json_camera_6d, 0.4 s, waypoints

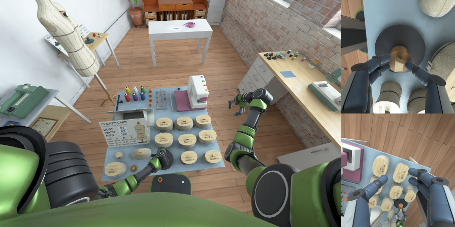R 459 -23 855, 0 53 85, 50 73 -46, 44, tips 0 -31 146, 12 30 147, -12 30 147. L -60 361 958, 1 58 82, -13 -81 57, 31, tips 0 24 144, 12 -25 147, -12 -25 147. Base. Camera 1094, 0 -53 -85
{"right": {"position": [0.459, -0.023, 0.855], "rotation": [0.866, -0.426, 0.263, 0.501, 0.735, -0.458], "gripper": 0.044, "thumb": [0.000, -0.031, 0.146], "index": [0.012, 0.030, 0.147], "middle": [-0.012, 0.030, 0.147]}, "left": {"position": [-0.060, 0.361, 0.958], "rotation": [-0.991, 0.114, -0.065, -0.130, -0.810, 0.572], "gripper": 0.031, "thumb": [0.000, 0.024, 0.144], "index": [0.012, -0.025, 0.147], "middle": [-0.012, -0.025, 0.147]}, "base": [0.000, 0.000, 0.000]}

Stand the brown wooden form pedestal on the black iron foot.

{"right": {"position": [0.459, -0.023, 0.855], "rotation": [0.866, -0.426, 0.263, 0.501, 0.735, -0.458], "gripper": 0.045, "thumb": [0.000, -0.032, 0.146], "index": [0.012, 0.030, 0.147], "middle": [-0.012, 0.030, 0.147]}, "left": {"position": [-0.061, 0.358, 0.953], "rotation": [-0.991, 0.113, -0.065, -0.130, -0.809, 0.573], "gripper": 0.052, "thumb": [0.000, 0.040, 0.146], "index": [0.012, -0.030, 0.147], "middle": [-0.012, -0.030, 0.147]}, "base": [0.000, 0.000, 0.000]}
